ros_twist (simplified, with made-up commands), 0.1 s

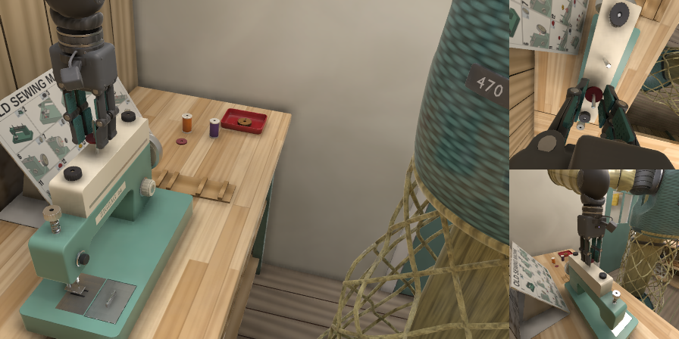R 551 -417 294, 0 0 -100, -77 64 0, 29. Base. Camera 634 264 694, -41 -70 -58, -89 45 9

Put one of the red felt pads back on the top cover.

twist: {linear: {x: -0.003, y: 0.000, z: -0.046}, angular: {x: 0.00, y: 0.00, z: 0.00}}
gripper: {position: 0.024}
cmd_vel: {linear: {x: 0.000, y: 0.000}, angular: {z: 0.00}}
